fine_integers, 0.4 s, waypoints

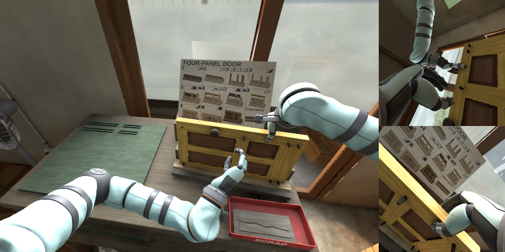R 557 -124 1095, -1 0 -100, 100 -1 -1, 16, tips 13 23 104, 19 51 105, 6 52 105. L 457 -23 1080, 100 3 -8, -8 61 -79, 23, tips 13 -21 105, 20 -57 106, 5 -57 105. Base. Head 14 36. Camera 107 20 1461, 75 20 -62, 25 -97 -2
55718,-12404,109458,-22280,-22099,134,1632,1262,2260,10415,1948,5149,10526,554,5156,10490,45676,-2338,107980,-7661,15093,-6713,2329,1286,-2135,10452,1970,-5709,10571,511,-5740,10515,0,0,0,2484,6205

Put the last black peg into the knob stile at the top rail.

55747,-12255,109403,-22293,-22095,159,139,1597,4558,9611,1795,4041,10130,442,4153,10085,44387,10552,105061,-12527,16505,-5516,2322,1274,-2151,10451,2019,-5784,10534,513,-5734,10518,-9,-17,-1,2480,6205
